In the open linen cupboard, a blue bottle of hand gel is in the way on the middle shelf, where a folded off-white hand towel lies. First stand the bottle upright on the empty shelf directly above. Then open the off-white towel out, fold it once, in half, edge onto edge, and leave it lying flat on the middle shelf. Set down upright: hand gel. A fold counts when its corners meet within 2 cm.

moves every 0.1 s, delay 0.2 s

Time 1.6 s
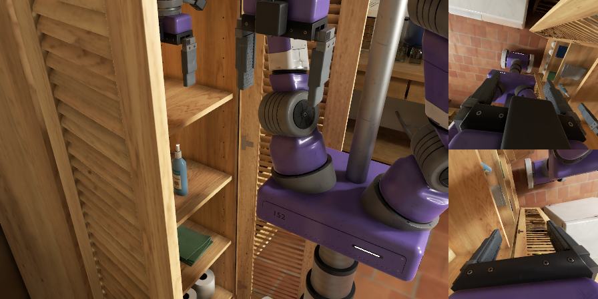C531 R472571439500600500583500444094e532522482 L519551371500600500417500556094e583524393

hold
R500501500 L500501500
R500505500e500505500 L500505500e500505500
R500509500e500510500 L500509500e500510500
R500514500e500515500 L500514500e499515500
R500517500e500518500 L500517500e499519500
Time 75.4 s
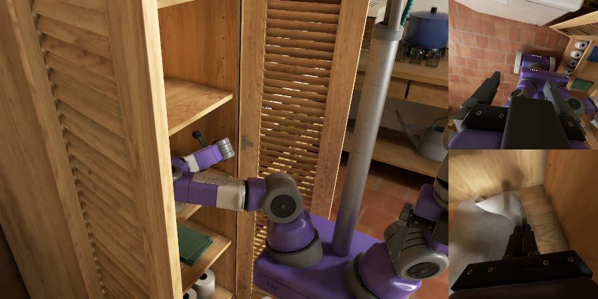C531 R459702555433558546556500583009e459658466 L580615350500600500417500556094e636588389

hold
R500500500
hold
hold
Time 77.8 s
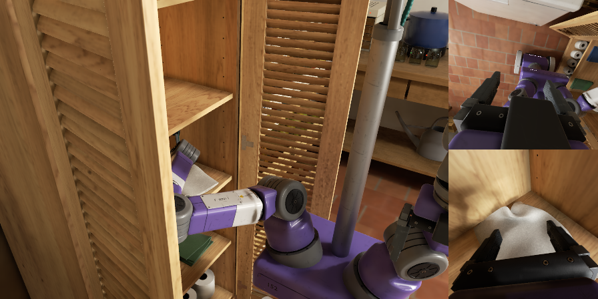C531 R449685535468559575592500539094e470648417 L580615350500600500417500556094e636588389

hold
hold
hold
R503501504499505500500
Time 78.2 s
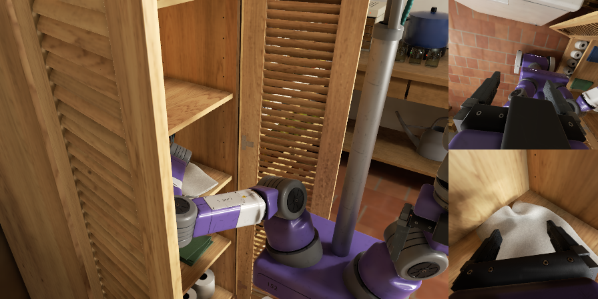C531 R448684533471559576593500536094e472647414 L580615350500600500417500556094e636588389

R506503508498509500500
R508505512497513500500
R511506515497516500500
R512507517497518500500e489512516
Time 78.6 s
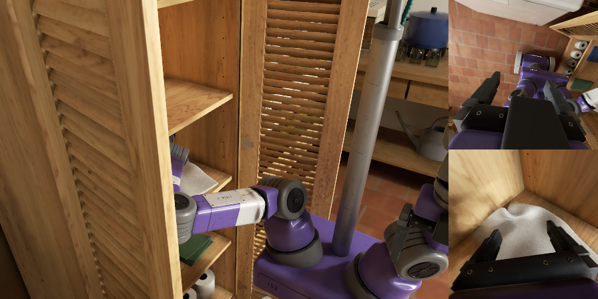C531 R450686537481561577597500524094e471645417 L580615351500600500417500556094e636588389

R512507517497518500500
R512506516497519500500
R511506515497519500500
R510508514496518500500
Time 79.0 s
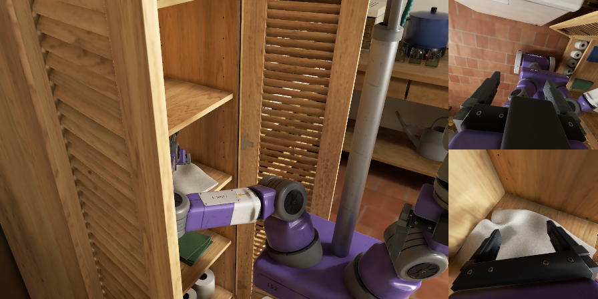C531 R456688544502564576600501497094e466652425 L580615351500600500417500556094e636589389

R509509512496518501500
R508509508497518501500
R506509505497518501500
R504509504497518502500
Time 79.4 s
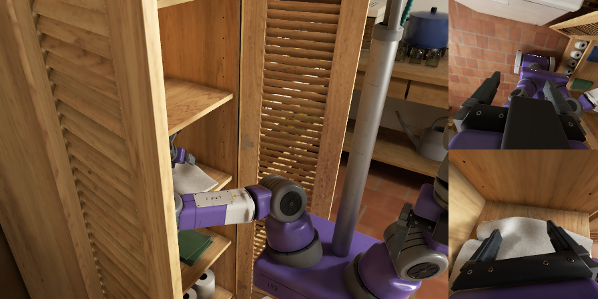C531 R460692549522568570595500469094e461659435 L580615351500600500417500556094e636589389

R503510503497518502500
R503512502497514501500
R502515502498508500500
R501519501499504500500
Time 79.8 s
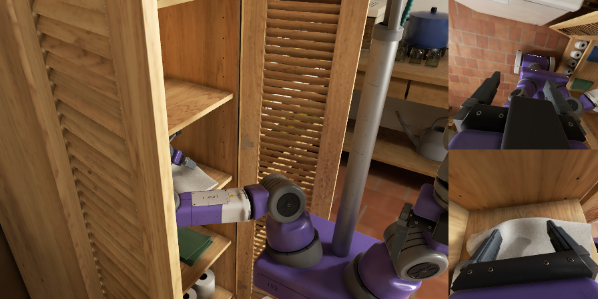C531 R461696550536571560585500448094e459663442 L580615351500600500417500556094e636589389

R500520500
R500513500
R500506500
hold
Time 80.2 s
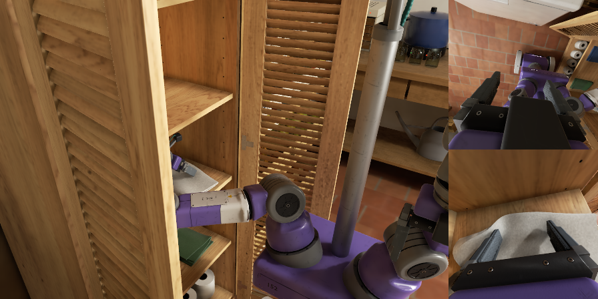C531 R462703551539572557582500443094e459667445 L580615350500600500417500556094e636589389

hold
hold
hold
hold
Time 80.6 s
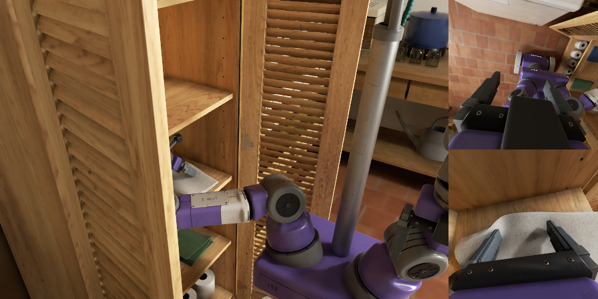C531 R461703551539572558582502443094e459668445 L580615350500600500417500556094e636589389

hold
hold
hold
R501504500
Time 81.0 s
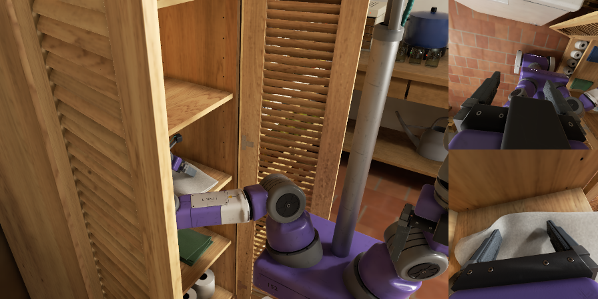C531 R461703551538572558582502443094e459668445 L580615350500600500417500556094e636589389

hold
R500503500
hold
hold
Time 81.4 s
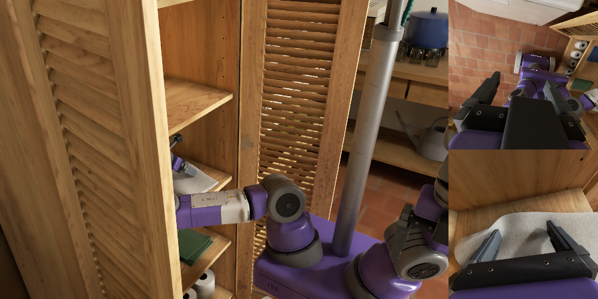C531 R462703551538572558582502443094e459668445 L580615350500600500417500556094e636589389

R502493503498500499492
R505487506498499498490
R510493512498499498486
R513503515499500499500
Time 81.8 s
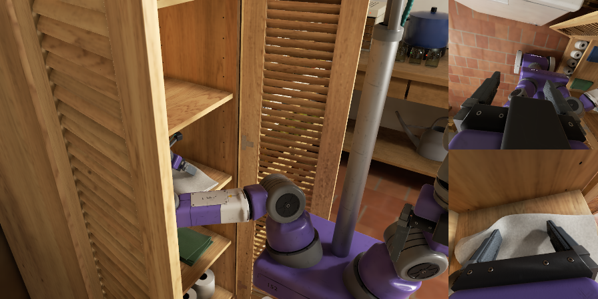C531 R462700552539572557583500444090e459665446 L580615351500600500417500556094e636589389

R508512510
R503515504
R500510500
hold
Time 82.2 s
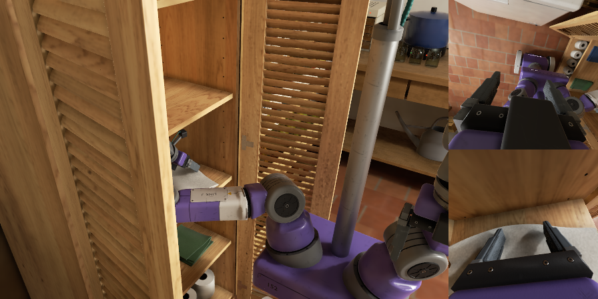C531 R466703556539572557583499444080e458666450 L580615351500600500417500556094e636589389

hold
hold
hold
R500502500
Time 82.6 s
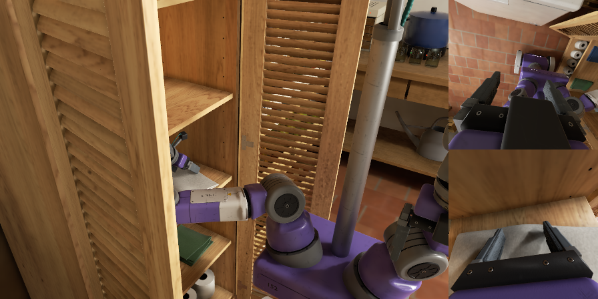C531 R466704556539572557583499444080e459667450 L580615350500600500417500556094e636589389

R500503500
hold
R500503500
R500504500
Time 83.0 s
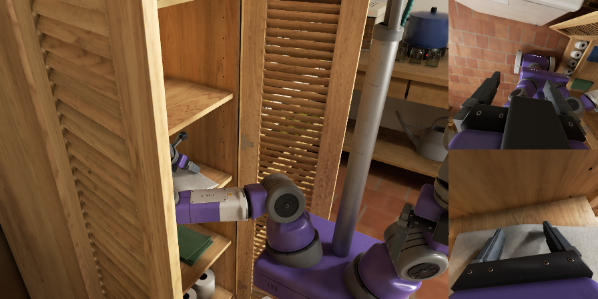C531 R466704556539572557583499444080e459667450 L580615350500600500417500556094e636589389

hold
hold
R497504494499499499500
R491504485499496499500
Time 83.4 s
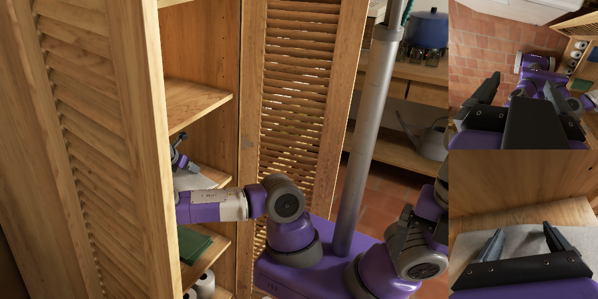C531 R466704556539572557583500444080e459667450 L580615350500600500417500556094e636589389

R482504472499492500500
R475504461499489500500
R471504455499487500500
R471504453498486500500
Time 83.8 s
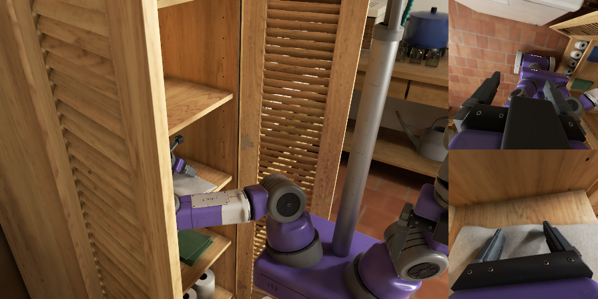C531 R460705546533571562588500453080e460667438 L580615350500600500417500556094e636589389

R476504457498485500500
R482504466498483499500
R486504472497482499500
R487504473497481500500
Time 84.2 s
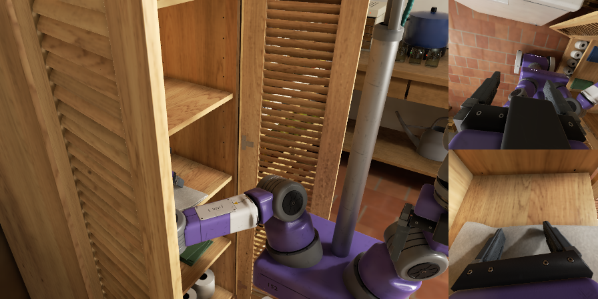C531 R450705529519572567596500473080e467664420 L580615350500600500417500556094e636589389

R488504473497481500500
R489504472498481499500
R489504472498481499500
R490504472497481499500
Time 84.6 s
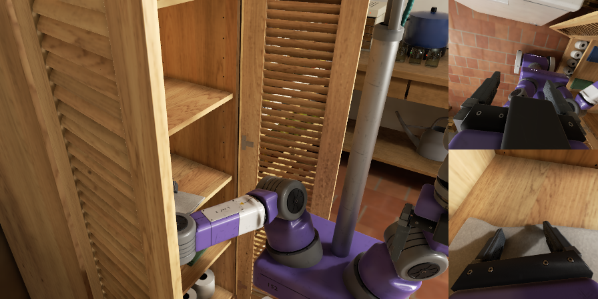C531 R445705518500573569600500501080e474656409 L580615350500600500417500556094e636589389

R490503472497481499500
R490503471498481499500
R491503471498481499500
R493503471498481499500
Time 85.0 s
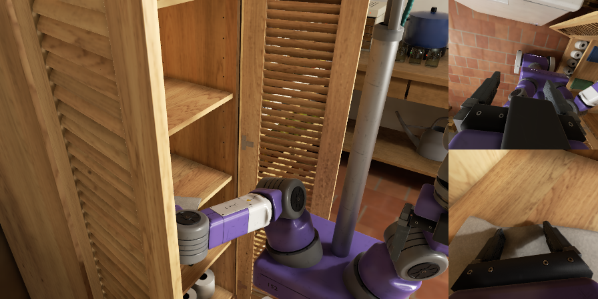C531 R442705509484574565597500524080e480649404 L580615351500600500417500556094e636589389

R493503472498481499500
R494503471498481498500
R495503471498481498500
R495503471498481498500
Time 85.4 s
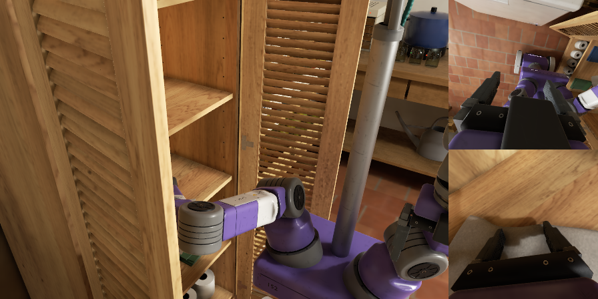C531 R438705496465575556585500553080e489636399 L580615351500600500417500556094e636589389

R496503472498481499500
R498503473498482499500
R500502475498485498500
R502502477498489498500
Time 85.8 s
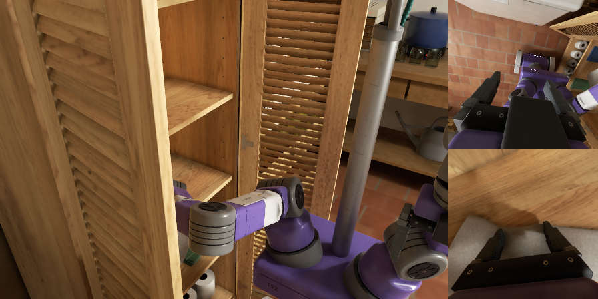C531 R437705484453576544568500573080e495635395 L580615351500600500417500556094e636589389

R505502479498491498500
R508502478498492497500
R510502479498493497500
R511502480498494497500
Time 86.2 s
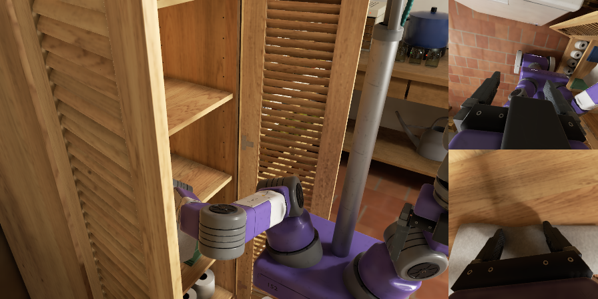C531 R439705476449578536558500581080e499634392 L580615351500600500417500556094e636589389

R509502485499495498500
hold
hold
R500501499
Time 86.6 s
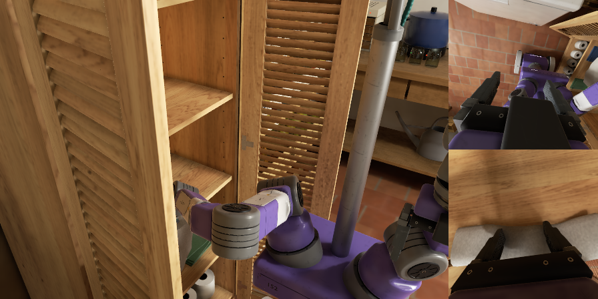C531 R442705470448580531552500585080e506631390 L580615351500600500417500556094e636589389

hold
hold
hold
hold
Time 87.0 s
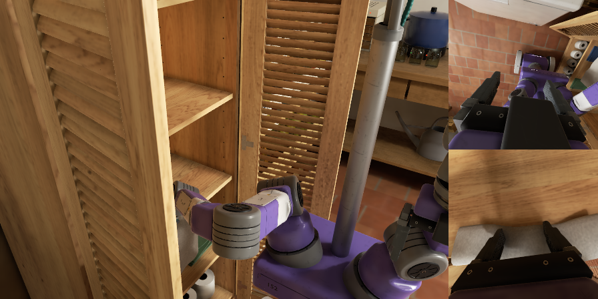C531 R442705470449580531552500585080e506631390 L580615351500600500417500556094e636589389

hold
hold
hold
hold
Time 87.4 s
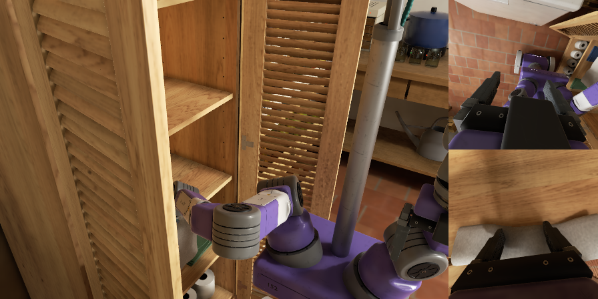C531 R442705470449580531552500585080e506631390 L580615351500600500417500556094e636589389

hold
hold
hold
hold
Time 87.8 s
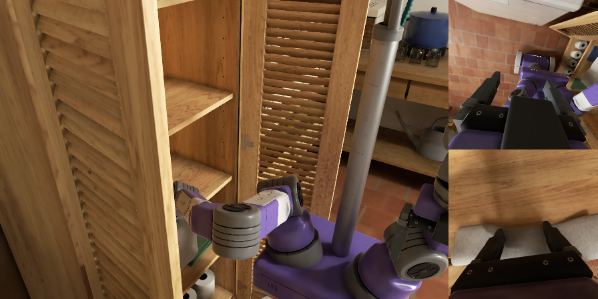C531 R442705470449580531552500585080e506631390 L580615351500600500417500556094e636589389

hold
hold
hold
hold
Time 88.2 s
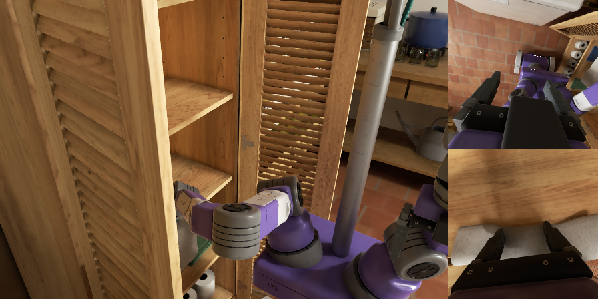C531 R442705470449580531552500585080e506631390 L580615351500600500417500556094e636589389

hold
hold
hold
hold
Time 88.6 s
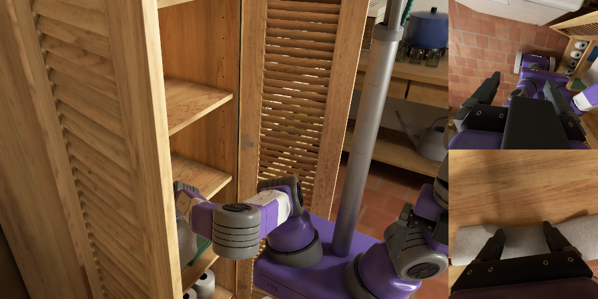C531 R442705470449580531552500585080e506631390 L580615351500600500417500556094e636589389

hold
hold
hold
hold
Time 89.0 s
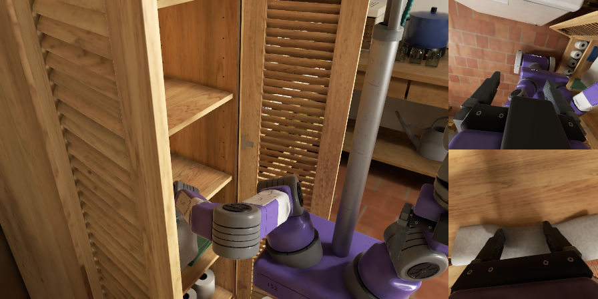C531 R442705470449580531552500585080e506631390 L580615351500600500417500556094e636589389

hold
hold
hold
hold
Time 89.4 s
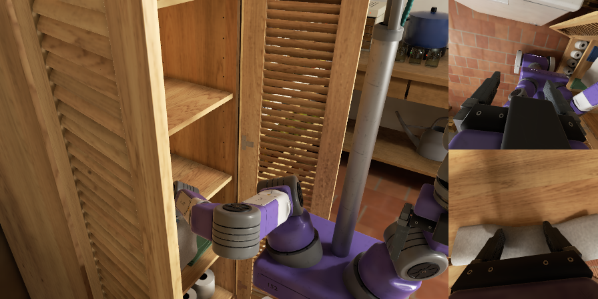C531 R442705470449580531552500585080e506631390 L580615351500600500417500556094e636589389

hold
hold
R500502498499499499500
R500503494499496499500
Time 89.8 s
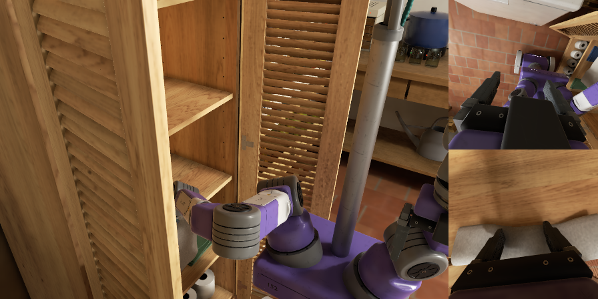C531 R442705470449580531552500585080e506631390 L580615351500600500417500556094e636589389

R499503491499493498500
R499503487499491498500
R499504487499491498500
R499504489499492498500
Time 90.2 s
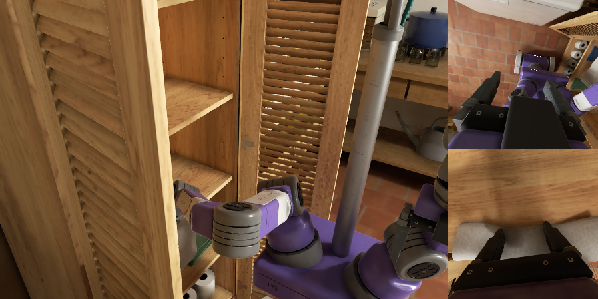C531 R442705467448581527546500589080e506631390 L580615351500600500417500556094e636589389

R499503492499495498500
R499503495499497498500
hold
hold
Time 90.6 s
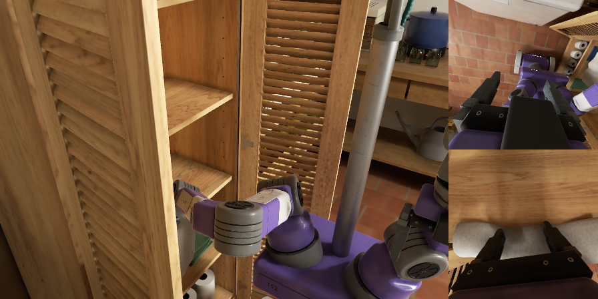C531 R442705464447582522538500592080e507630390 L580615351500600500417500556094e636589389

hold
hold
hold
hold
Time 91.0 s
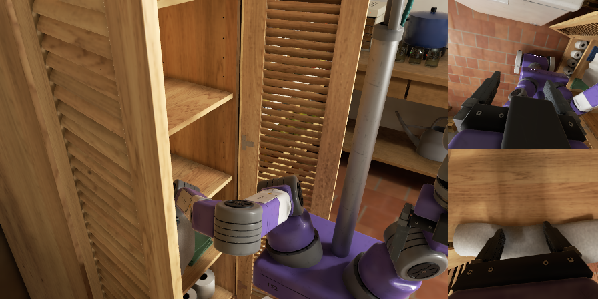C531 R442705464447582521538501592080e507629390 L580615351500600500417500556094e636589389

hold
hold
hold
hold
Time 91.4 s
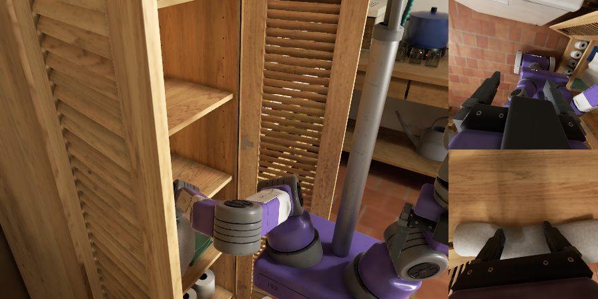C531 R442705464447582521538501592080e507629390 L580615351500600500417500556094e636589389

hold
hold
hold
hold
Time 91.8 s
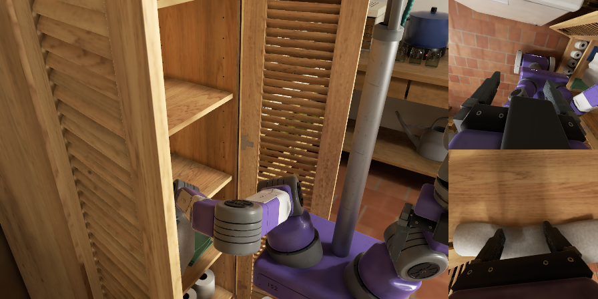C531 R442705464447582521538501592080e507629390 L580615351500600500417500556094e636589389

hold
hold
hold
hold
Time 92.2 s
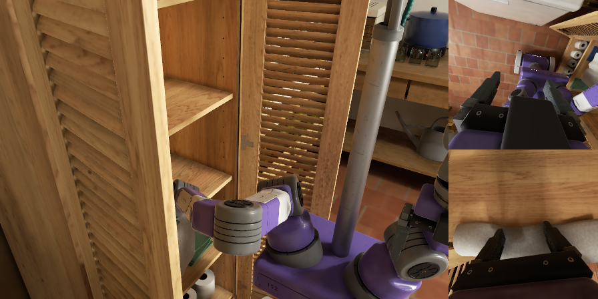C531 R442705464447582521538501592080e507629390 L580615351500600500417500556094e636589389

hold
hold
hold
hold
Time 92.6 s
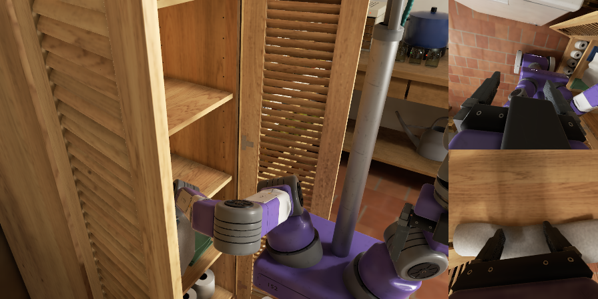C531 R442705464447582521538501592080e507629390 L580615351500600500417500556094e636589389

hold
R496503501501501500500
R491504506501503501500
R486503511502505502500
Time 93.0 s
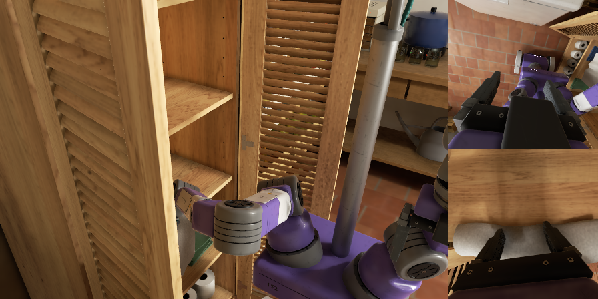C531 R442705464447582522539500592080e507630390 L580615351500600500417500556094e636589389

R484503514502506503500
R485503514502507503500
R485502514502507503500
R484502514502506503500
